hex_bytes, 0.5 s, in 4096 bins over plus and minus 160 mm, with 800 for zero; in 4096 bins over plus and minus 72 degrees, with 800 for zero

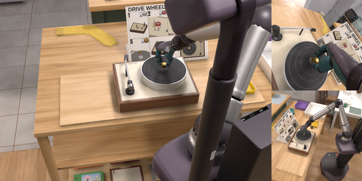R 127 956 1176, 2 100 0, -69 1 73, 19, tips 14 29 124, 24 62 125, 6 63 125, -10 43 56, -22 42 51. Base. Camera 1112, 0 69 72, 100 0 0

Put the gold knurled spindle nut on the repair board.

7F17FB7F57FE7F9331F688077E980D80281580C7FE80C801800800800800800800800800800
